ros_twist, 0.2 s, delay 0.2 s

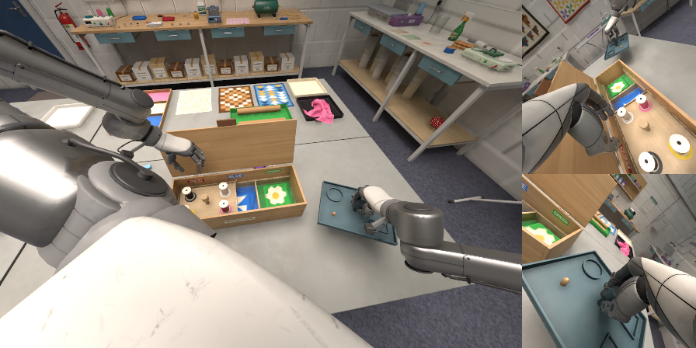R 538 -73 164, 17 -2 -99, 76 63 11, 5, tips 17 39 133, 26 61 135, 8 61 135, -11 47 60. L 287 485 232, 0 0 -100, -71 71 0, 42, tips 14 -21 134, 25 -80 135, 7 -80 135, -11 -81 131. Base. Head 36 53. Camera 115 45 722, 49 35 -80, 58 -81 0

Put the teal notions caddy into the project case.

right_twist: {linear: {x: -0.008, y: 0.053, z: 0.034}, angular: {x: 0.00, y: 0.00, z: 0.11}}
right_gripper: {position: 0.000}
right_thumb: {thumb_x: 0.000, thumb_y: 0.000, thumb_z: 0.000}
right_index: {index_x: 0.000, index_y: 0.000, index_z: 0.000}
right_middle: {middle_x: 0.000, middle_y: 0.000, middle_z: 0.000}
right_ring: {ring_x: 0.000, ring_y: 0.000, ring_z: 0.000}
left_twist: {linear: {x: 0.000, y: 0.000, z: 0.000}, angular: {x: 0.00, y: 0.00, z: 0.00}}
left_gripper: {position: 0.042}
left_thumb: {thumb_x: 0.000, thumb_y: 0.000, thumb_z: 0.000}
left_index: {index_x: 0.000, index_y: 0.000, index_z: 0.000}
left_middle: {middle_x: 0.000, middle_y: 0.000, middle_z: 0.000}
left_ring: {ring_x: 0.000, ring_y: 0.000, ring_z: 0.000}
cmd_vel: {linear: {x: 0.000, y: 0.000}, angular: {z: 0.00}}
head: {pan: 0.00, tilt: 0.00}
